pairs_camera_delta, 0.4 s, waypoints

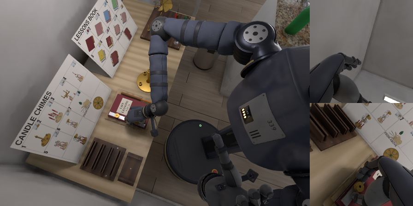R -96 100 865, -5 36 93, -100 -2 -5, 31, tips 15 23 124, 24 69 125, 6 70 125, -10 41 61, -21 39 55. L 128 94 270, -26 -87 -43, -15 -40 90, 96, tips 15 12 123, 21 -106 124, 4 -106 125, -13 -107 122, -28 -104 102. Camera 898, 6 -37 -93

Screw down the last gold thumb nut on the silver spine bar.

R: position x=+1 y=-1 z=+1 rotation rx=+1.4 ry=-14.6 rz=-37.1 grip=-12 thumb thumb_x=+0 thumb_y=+6 thumb_z=+0 index index_x=+0 index_y=-3 index_z=+0 middle middle_x=+0 middle_y=-4 middle_z=+0 ring ring_x=+0 ring_y=+0 ring_z=+5 little little_x=+1 little_y=+0 little_z=+4 | L: position x=+0 y=+0 z=+0
